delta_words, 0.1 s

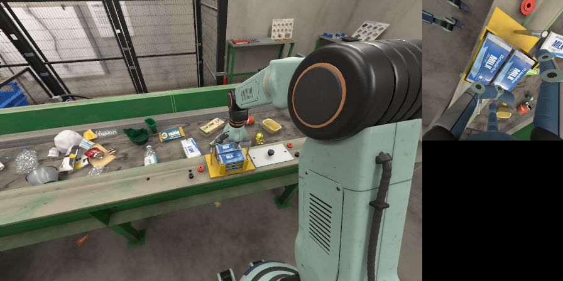R 96 515 454, 0 100 0, -22 0 98, 119, tips 0 29 110, 75 43 145, -75 44 145. Base. Camera 639, 0 71 70, 100 0 0

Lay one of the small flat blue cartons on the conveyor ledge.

R down 26 tipaway 0 close 1t500498500i500499500m501499499 B500500500
